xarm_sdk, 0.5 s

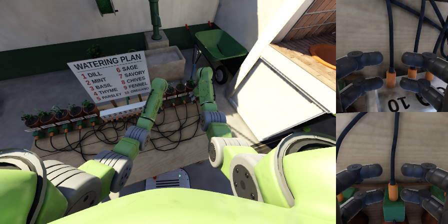R 621 -257 61, -5 -1 -100, -21 98 0, 20, tips 19 -18 131, 18 18 131, -18 18 131, -18 -18 131. L 542 85 60, -9 28 -96, -22 93 29, 20, tips 18 18 130, 18 -18 130, -18 -19 131, -18 18 130. Base. Camera 106 -5 762, 52 -3 -85, -6 -100 0
right.set_servo_cartesian([621.4, -256.9, 60.6, -180.0, -2.7, -167.7])
right.set_gripper_position(137)
right.move_thumb(18.6, -18.2, 130.9)
right.move_index(18.4, 18.2, 130.7)
right.move_middle(-18.4, 18.4, 130.8)
right.move_ring(-18.4, -18.3, 130.8)
left.set_servo_cartesian([541.7, 84.7, 60.5, 162.9, -1.5, -166.1])
left.set_gripper_position(136)
left.move_thumb(18.5, 18.1, 130.5)
left.move_index(18.4, -18.2, 130.1)
left.move_middle(-18.4, -18.5, 130.6)
left.move_ring(-18.4, 18.4, 130.4)
base.move(0.0, 0.0, 0.0)

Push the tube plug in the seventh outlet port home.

right.set_servo_cartesian([568.5, -264.7, 85.2, -179.9, 2.8, -170.1])
right.set_gripper_position(138)
right.move_thumb(18.6, -18.6, 130.3)
right.move_index(18.4, 18.1, 130.8)
right.move_middle(-18.4, 18.9, 130.5)
right.move_ring(-18.4, -18.3, 130.7)
left.set_servo_cartesian([485.4, 89.6, 87.7, 167.9, 5.8, -165.2])
left.set_gripper_position(134)
left.move_thumb(18.5, 18.0, 130.5)
left.move_index(18.4, -18.2, 129.9)
left.move_ring(-18.4, 18.5, 130.3)
base.move(0.1, 0.0, 0.0)
